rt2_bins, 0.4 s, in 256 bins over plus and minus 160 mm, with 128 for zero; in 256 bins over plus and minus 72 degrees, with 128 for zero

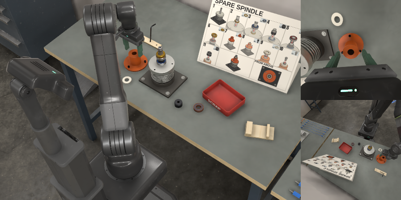R 472 298 83, 0 0 -100, 0 100 0, 70. Base. Camera -405 -671 1349, 43 45 -78, 64 -77 -9

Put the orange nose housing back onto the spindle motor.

0 128 128 109 129 127 128 93 128 128 128
